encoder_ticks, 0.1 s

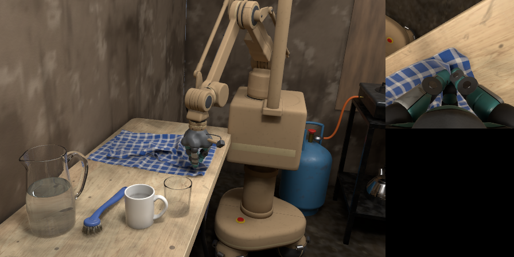R joints -72 56 140 0 90 39, 218 592 48, 0 0 -100, 84 55 0, 0, tips 0 -8 118, 10 6 120, -8 5 119. Torso joints 64. Camera -14 1713 592, 20 -91 -35, -97 -23 4
1224,2690,3637,2048,3072,2495,0,0,-8,118,10,6,120,-8,5,119,64

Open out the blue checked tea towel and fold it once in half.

1221,2699,3630,2049,3072,2498,8,0,11,102,-14,-7,97,13,-8,98,64
